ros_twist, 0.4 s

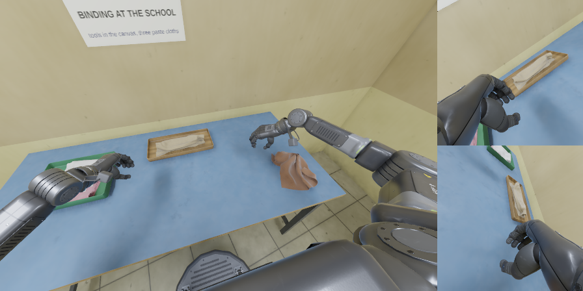R 490 -351 148, 13 -4 -99, 51 86 3, 35, tips 15 22 124, 21 72 125, 4 72 125, -13 73 122, -28 75 109. L 484 223 183, 20 -26 -95, -95 20 -25, 29, tips 15 -25 124, 21 -68 125, 4 -68 125, -12 -69 122, -28 -71 109. Base. Camera 69 -23 673, 66 -19 -72, -27 -96 0

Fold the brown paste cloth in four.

right_twist: {linear: {x: 0.005, y: -0.158, z: -0.022}, angular: {x: -0.26, y: -0.02, z: 0.50}}
right_gripper: {position: 0.035}
right_thumb: {thumb_x: 0.000, thumb_y: 0.000, thumb_z: 0.000}
right_index: {index_x: 0.000, index_y: 0.000, index_z: 0.000}
right_middle: {middle_x: 0.000, middle_y: 0.000, middle_z: 0.000}
right_ring: {ring_x: 0.000, ring_y: 0.000, ring_z: 0.000}
right_little: {little_x: 0.000, little_y: 0.000, little_z: 0.000}
left_twist: {linear: {x: 0.000, y: 0.000, z: 0.000}, angular: {x: 0.00, y: 0.00, z: 0.00}}
left_gripper: {position: 0.029}
left_thumb: {thumb_x: 0.000, thumb_y: 0.000, thumb_z: 0.000}
left_index: {index_x: 0.000, index_y: 0.000, index_z: 0.000}
left_middle: {middle_x: 0.000, middle_y: 0.000, middle_z: 0.000}
left_ring: {ring_x: 0.000, ring_y: 0.000, ring_z: 0.000}
left_little: {little_x: 0.000, little_y: 0.000, little_z: 0.000}
cmd_vel: {linear: {x: 0.000, y: 0.000}, angular: {z: 0.000}}
